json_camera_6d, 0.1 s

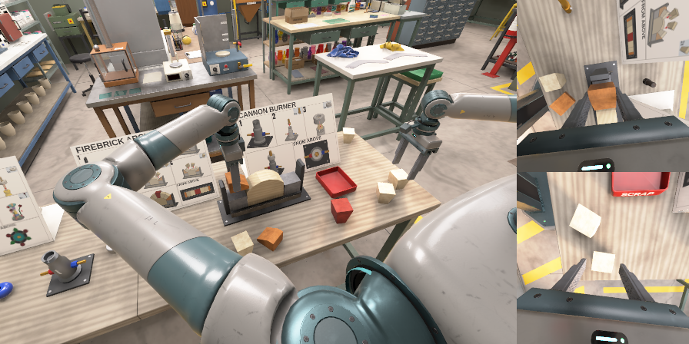R 546 -13 885, 3 74 67, -18 -66 73, 80. L -80 31 784, 4 74 67, -33 -62 71, 56. Base. Camera 693, -4 -74 -68
{"right": {"position": [0.546, -0.013, 0.885], "rotation": [-0.984, 0.143, -0.108, -0.177, -0.659, 0.731], "gripper": 0.080}, "left": {"position": [-0.080, 0.031, 0.784], "rotation": [-0.942, 0.252, -0.221, -0.333, -0.624, 0.707], "gripper": 0.056}, "base": [0.000, 0.000, 0.000]}

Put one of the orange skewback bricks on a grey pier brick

{"right": {"position": [0.546, -0.013, 0.885], "rotation": [-0.984, 0.144, -0.108, -0.177, -0.659, 0.731], "gripper": 0.080}, "left": {"position": [-0.082, 0.032, 0.784], "rotation": [-0.942, 0.253, -0.220, -0.333, -0.625, 0.706], "gripper": 0.045}, "base": [0.000, 0.000, 0.000]}
